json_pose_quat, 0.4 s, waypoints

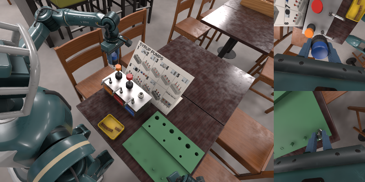R 291 -532 49, 0 0 -100, -27 -96 0, 16. L 478 84 305, 0 0 -100, -99 -14 0, 44. Base. Camera 122 -376 850, 45 35 -82, 69 -72 7
{"right": {"position": [0.291, -0.532, 0.049], "rotation": [0.001, 0.991, -0.134, -0.001], "gripper": 0.016}, "left": {"position": [0.478, 0.084, 0.305], "rotation": [0.000, 0.756, -0.655, 0.000], "gripper": 0.044}, "base": [0.000, 0.000, 0.000]}

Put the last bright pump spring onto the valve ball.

{"right": {"position": [0.295, -0.526, 0.182], "rotation": [0.000, 0.991, -0.134, 0.000], "gripper": 0.009}, "left": {"gripper": 0.034}}
